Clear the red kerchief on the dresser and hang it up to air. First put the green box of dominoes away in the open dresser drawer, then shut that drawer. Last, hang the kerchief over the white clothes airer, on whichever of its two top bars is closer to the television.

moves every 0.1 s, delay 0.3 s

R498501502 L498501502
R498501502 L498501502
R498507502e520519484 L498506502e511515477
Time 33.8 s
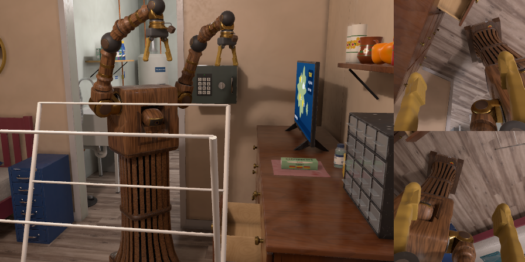C512 R465505628500600500419500441100e405483668 L543512684500600500419500441100e505482750

R498516502e519527484 L499515502e511523477
R497524502e518534485 L499523502e511531478
R497531502e515535486 L499530502e510533480
R498532502e515535486 L499532502e510533481
R498529502e517536485 L498528502e510533480
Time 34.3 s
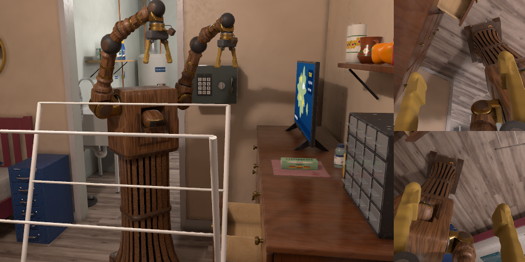C512 R465508628500600500419500441100e405485668 L543515684500600500419500441100e505483751

R498526502e518536485 L498525503e510533479
R498525502e518537485 L498524502e510533478
R498526502e518536485 L499525502e510533479
R498525502e518536485 L499525502e510533479
R498526502e517536485 L499525502e510533479
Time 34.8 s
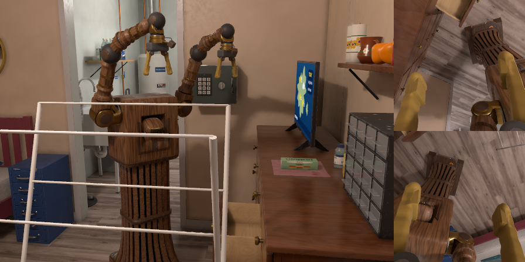C512 R465520628500600500419500441100e404495668 L543527684500600500419500441100e505494751

R498526502e518536485 L499525502e510533479
R498526502e517536486 L498525502e510533479
R498525502e518536485 L498524502e510533479
R498520502e521538484 L498520502e510533477
R498513502e522532484 L499513502e510527477
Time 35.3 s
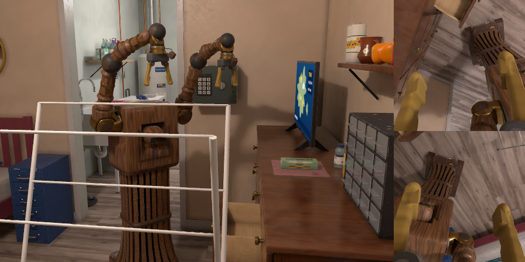C512 R465531628500600500419500441100e404506668 L543538684500600500419500441100e505505751

hold
hold
L498500502
hold
hold
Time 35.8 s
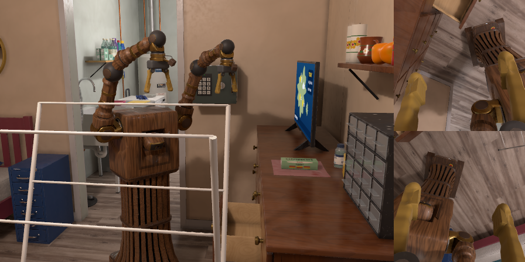C512 R465537628500600500419500441100e406516668 L543544684500600500419500441100e505514750

L499501502
L503505497499498499500
L512516488499493499500
L526531475498486497500e514516455
L541548463497479495500e515522442
L555563456496473491500e515528431
L567574453495469486500e517537424
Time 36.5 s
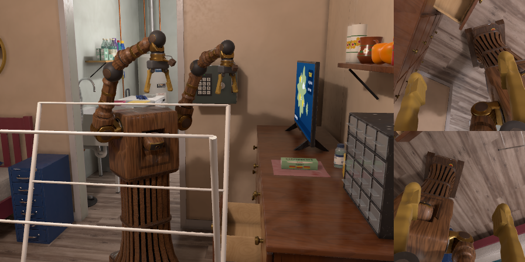C512 R465537628500600500419500441100e406516668 L543545683500600500420500440100e506515749

L576580454493468481500e517546420
L581580457492469476500e515555421
L580574462490472472500e513560424
L574563466490477469500e510564430
L564550468489482469500e507565439
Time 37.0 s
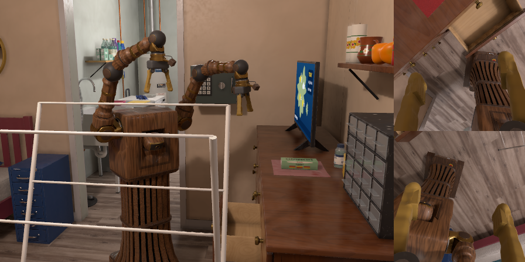C512 R465537628500600500419500441100e406516668 L567571664514599497449505414100e508522728

L550537469489488471500e505563448
L537527472489493475500e505556459
L524517478491497480500e505547470
L513509486494499487500e508537480
L505504493497500493500
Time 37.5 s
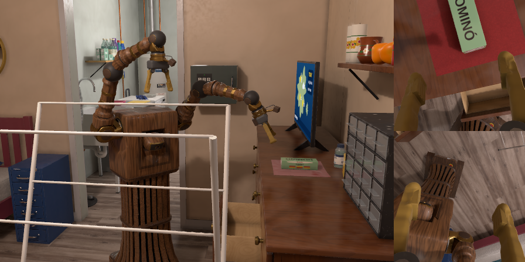C512 R465537628500600500419500441100e406516668 L598597649552585495483505402100e508541703

hold
hold
hold
hold
hold
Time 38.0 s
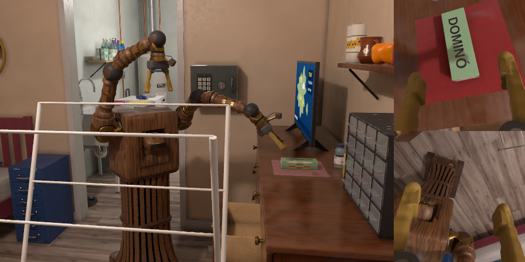C512 R465537628500600500419500441100e406516668 L605602642567574491486500401100e505550696

hold
L497498504
hold
L497498504
hold
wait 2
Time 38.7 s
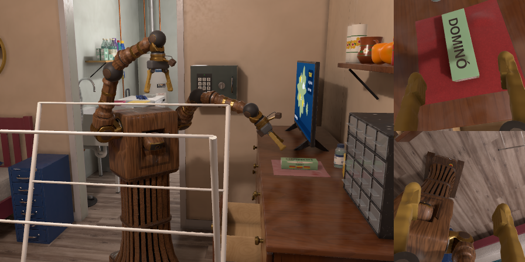C512 R465537628500600500419500441100e406516668 L604602642567573491486500401100e505549696

L503508502500500500497
L508517501500501500492
L515528500
L519533500499501499495
L521536500
L521537500
L518532500
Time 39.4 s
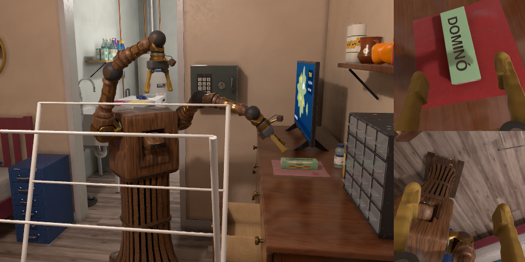C512 R465537628500600500419500441100e406516668 L606605642567574491486501401092e508552695

L513526501500501500500
L507515503
L501507504500501500497
hold
L496499504499500500461
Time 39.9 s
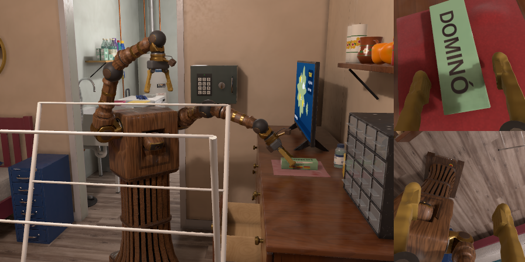C512 R465537628500600500419500441100e406516668 L616621640567573490485500401087e518564694

hold
hold
hold
L495497504
L490484505
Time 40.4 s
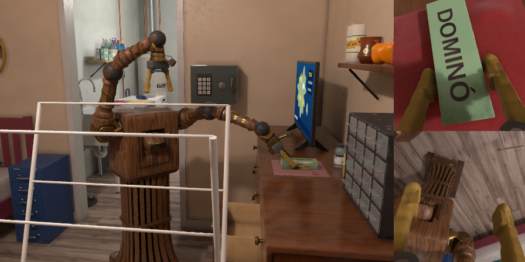C512 R465537628500600500419500441100e406516668 L618623640567573490485500401056e519566694

L483470506500500500491
L477456506
L475453506
L481466505
L490481504
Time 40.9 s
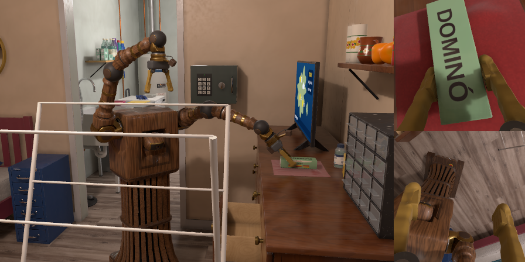C512 R466537628500600500419500441100e406516668 L617622640567574490485500401053e517563694

hold
hold
hold
L497498504499500499500
hold
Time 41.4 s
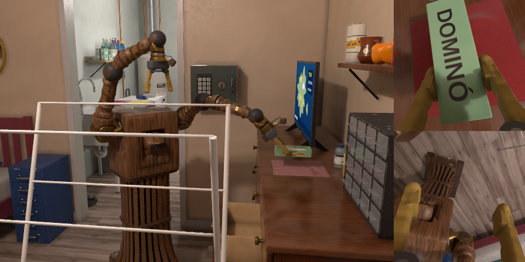C512 R465537628500600500419500441100e406516668 L610608641567574490485500401053e511554695

L497498503
hold
hold
L489498501500506499500
L479498500500512499500
L468499498499518499500
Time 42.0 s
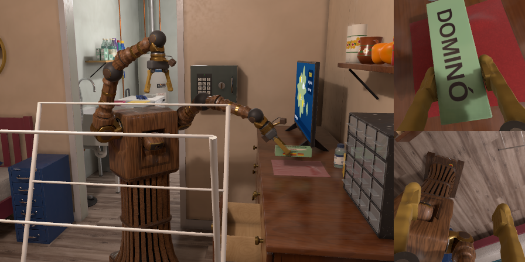C512 R465537628500600500419500441100e406516668 L610608641567573490485500401053e511554695

L461499496499521499500
L458500495500523499500
L457501495500524500500
L456501496500525500500
L456501496500525500500
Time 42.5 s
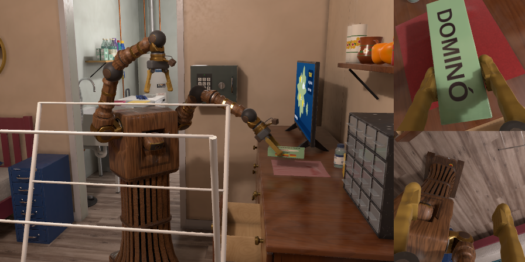C512 R465537628500600500419500441100e406516668 L601608640564572475465500406053e505545699

L456501496500525500500
L456501496500524500500
L456502496500524500500
L457503496500525500500
L458507496500525500500
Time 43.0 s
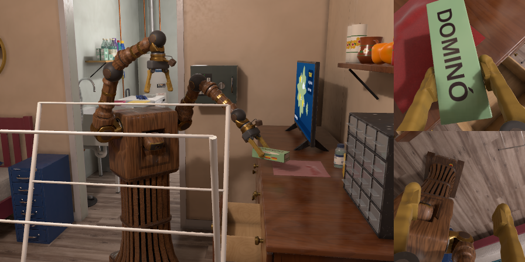C512 R465537628500600500419500441100e406516668 L583610637552573455434500425053e504532711

L460510496499525500500
L462514496499525500500
L464518496499525500500
L467526496500525500500
L471535497500524501500
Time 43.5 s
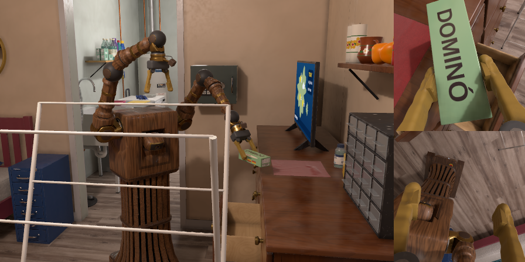C512 R465537628500600500419500441100e406516668 L565613634532573439411501454053e513527723

L478547497500523500500
L485557498499522500500
L493565498499520500500
L498570499499518500500
L501572501500515500500
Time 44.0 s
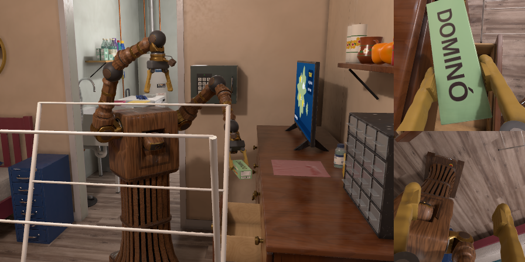C512 R465537628500600500419500441100e406516668 L553627632509573432401500488053e530535730

L502572502500512500500
L501572502500509500500
L501572503
L500573503500503500500
L500573504
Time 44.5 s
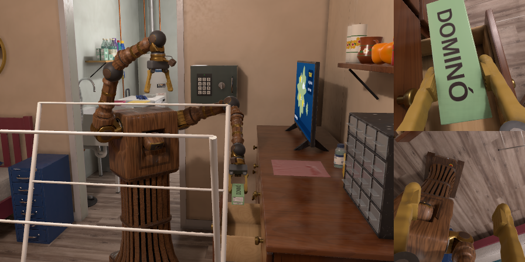C512 R465537628500600500419500441100e406516668 L552656630492573432401500512053e549563729

L499573503
L498571504
L497566504
L497559504
L498547505
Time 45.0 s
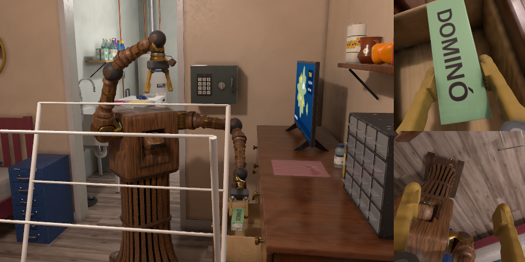C512 R465537628500600500419500441100e406516668 L554687630489573432401500516053e554592727

L497535505
L497524504
L497515503
L497508503
L497501503499500500500
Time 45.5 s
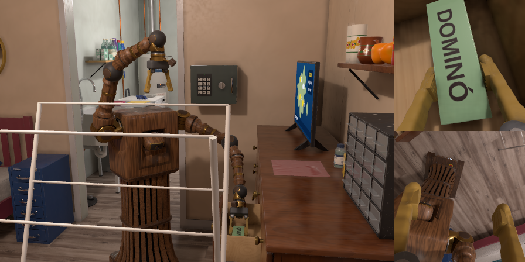C512 R465537628500600500419500441100e406516668 L554709630489573432401500516053e549616727

hold
hold
hold
L497498502500500500520
L497494502
L497481501
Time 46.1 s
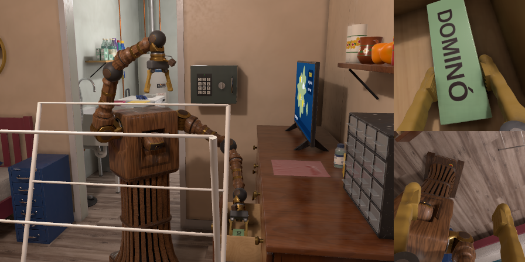C512 R465537628500600500419500441100e406516668 L554712631489572432401500516053e547621727

L497465501500500500497
L496449501500500498500
L493439502501500495484
L488434503502499490500
L485434506503498486484
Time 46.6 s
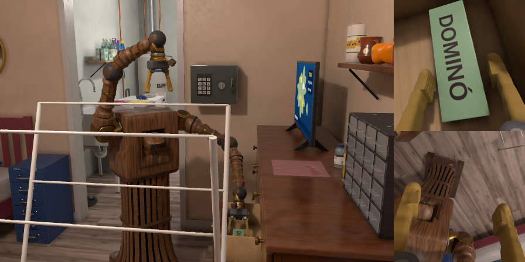C512 R465537628500600500419500441100e406516668 L553708631489572432401500516072e549617727

L482436508504497483500
L480440510504497480484e444414449
L473451511505497478500
L467465512505496477485
L460481513505496477500
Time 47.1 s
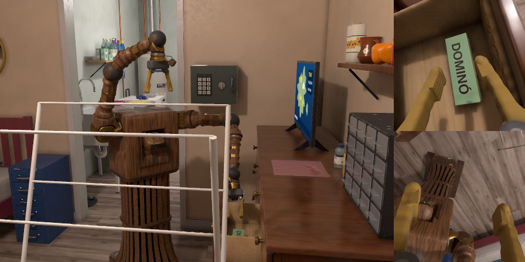C512 R465537628500600500419500441100e406516668 L549682632500574433402513514043e547579716

L458491512504496477500e408491451
L468498509503497483500e447504471
L482500506e493510491
Le529513506
Le544515513
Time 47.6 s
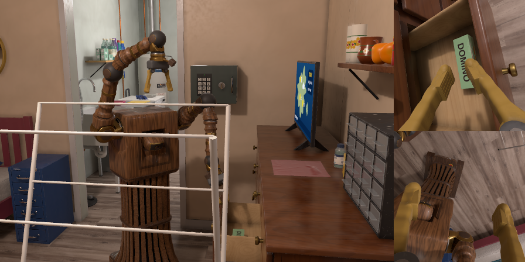C512 R465537628500600500419500441100e406516668 L535668636527574438410542511018e512555696

Le548518517
Le549522519
L497500502500500499491e542525516
L485503505501499493500e512523497
L472508508502498485483e478522475
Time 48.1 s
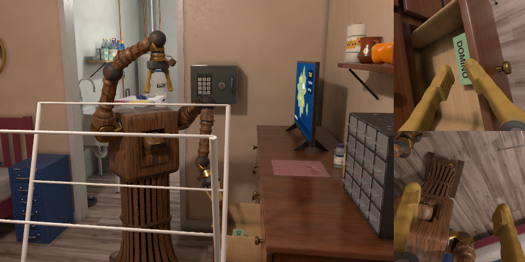C512 R465537628500600500419500441100e406516668 L531669638534572440414549510018e517556698

L466519509504497480500e454530459
L472530508504497478500e450543457
L485544505503497479500e472563468
L499552503503497481500e493578481
L514546501502498486500e510571494
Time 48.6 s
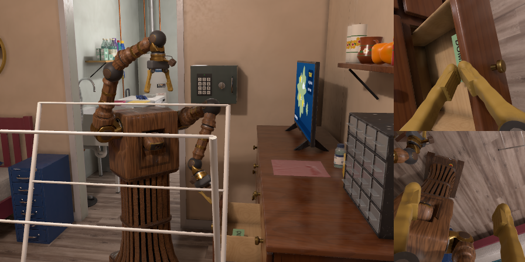C512 R465537628500600500419500441100e406516668 L524671639544569442420560510000e519563696

L525533499502498491500
L535517497
L541507496500500498500
L550501495
L556500494
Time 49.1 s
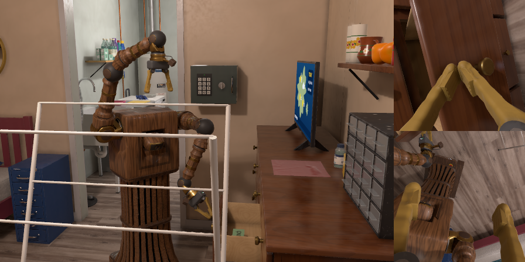C512 R465537628500600500419500441100e406516668 L523688640561558447436576510000e513587687

L559499493e520505511
L559498493
L559497493
L559497493
L557497494
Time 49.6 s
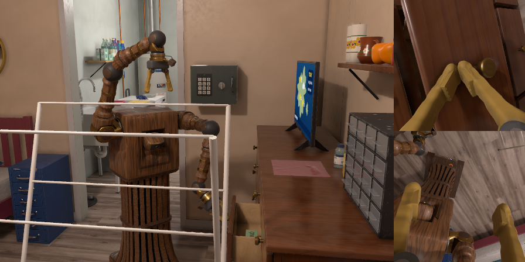C512 R465537628500600500419500441100e406516668 L544692637563557447438578510000e521589691

L552497495
L542497497
L531497499
L521497500
L514498501
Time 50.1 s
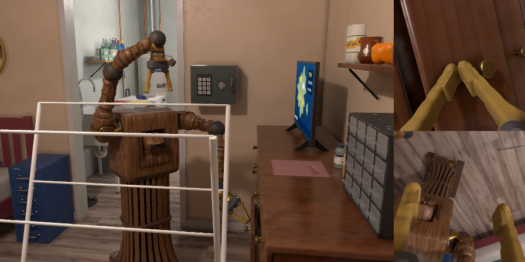C512 R465537628500600500419500441100e406516668 L568692633563557447438578510000e528590696

hold
hold
hold
R499501502
hold
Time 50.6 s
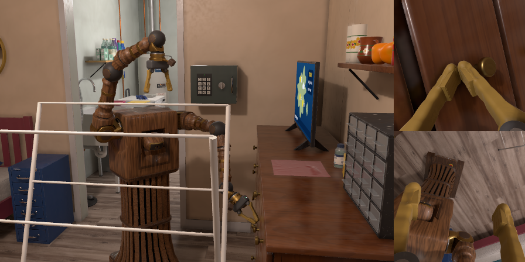C512 R465537628500600500419500441100e406516668 L576692632562557447438578511000e531592698

hold
L502497502501499504500
L496496502503498510500
L489494503505498516500
L482493505506498521500
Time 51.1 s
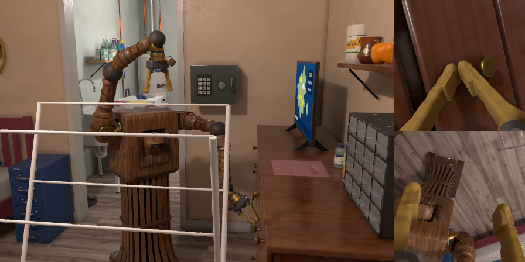C512 R465537628500600500419500441100e406516668 L576692632562557447438578511000e531592698

L476493508507498523500
L475494509507498524500
L475494510508498524500
L475493508507498524500
L475490506506498524500
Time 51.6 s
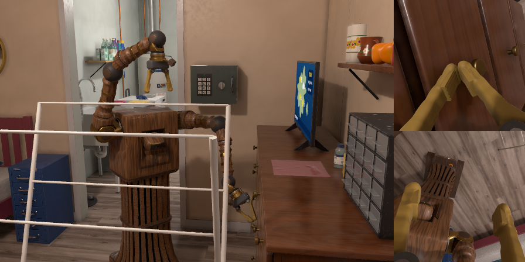C512 R465537628500600500419500441100e406516668 L571690632549573452422561513000e532583699

L476489505505498524500
L475487506506498524500
L475483506506498523500
L478470506505499521500e483502491
L483456505502499518500e492492498
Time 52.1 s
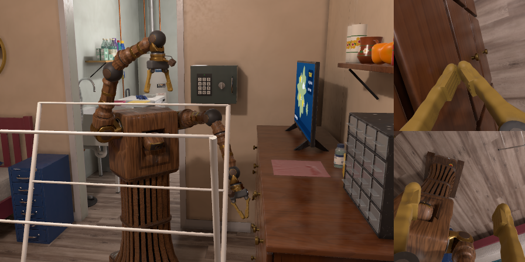C512 R465537628500600500419500441100e406516668 L561687633521589461406530516000e522574693

L491442505499499512500
L497433504496498506510
L503429502495494502507
L507428500493490500511e488470509
L512429499493485500500e490473510
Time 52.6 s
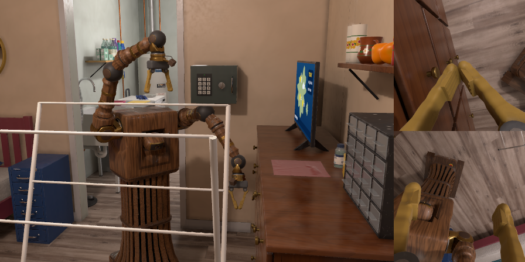C512 R465537628500600500419500441100e406516668 L553673634496594466401502515000e513566691

L514430497492482499514e490475511
L516431497492479498500e490479510
L517433497492477498507e490483510
L519435497491477498500e492487508
L523438496491477498508e495493504
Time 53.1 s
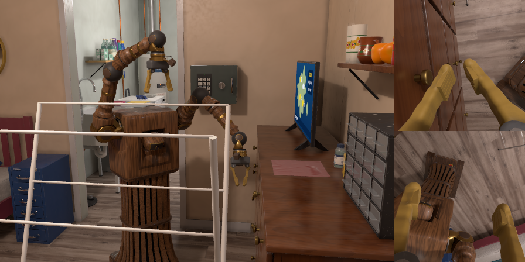C512 R465537628500600500419500441100e405516668 L557644633501590457400501500019e507546699

L530446495491477498500
L539455494492477498507
L550473492492478498500
L559490492493480498503
L556503493494484498500
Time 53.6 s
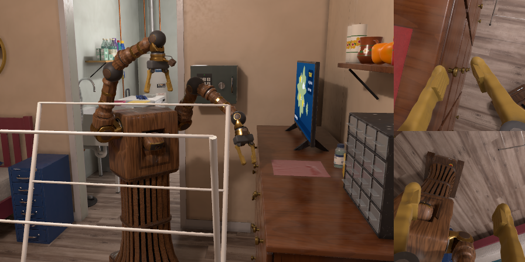C512 R465537628500600500419500441100e406516668 L566617631520584450406502467033e501535706

L547507495495488499500
L528505498
L513502501498497499500
hold
hold
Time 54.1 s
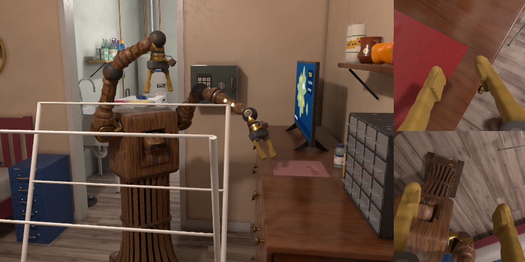C512 R465537628500600500419500441100e405516668 L588612627535579450418500443043e508544701

hold
hold
L505510494500500500500
L512521485
L516533479
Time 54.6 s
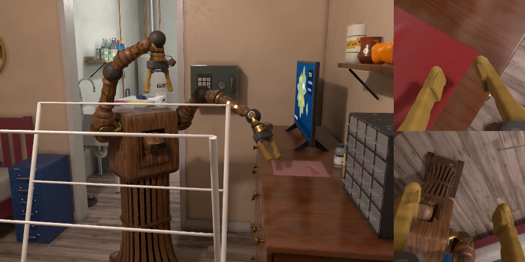C512 R465537628500600500419500441100e405516668 L592612626536578450419500441043e510546701

L516536481500500500500
L509529489
L503520497
hold
L497507504500500500490
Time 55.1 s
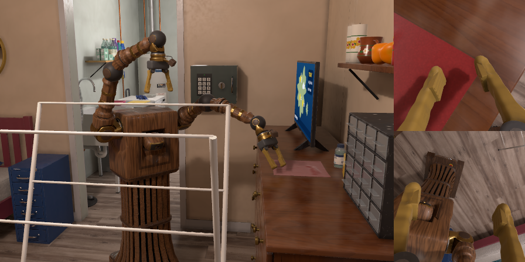C512 R465537628500600500419500441100e405516668 L597621620536579450419500441043e517558697

L498507504501500501490
L497507505501500501490
L498506506501500500490
L498506506500500500490
L498506505500500500490
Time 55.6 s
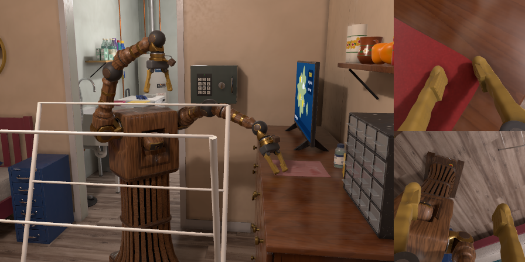C512 R465537628500600500419500441100e405516668 L598625617536578450419500441034e519563696

L499506506500500501490
L499505506500500501493
L499505506500500500494
hold
L497504505501500500495
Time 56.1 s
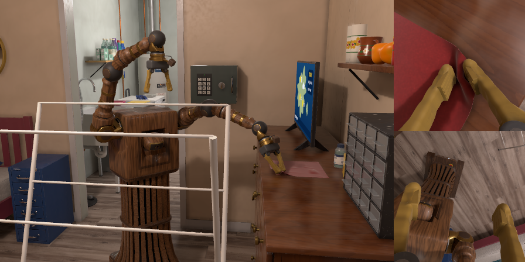C512 R465537628500600500419500441100e405516668 L598625617536578450419500441013e519563696

hold
L498504506
hold
hold
hold
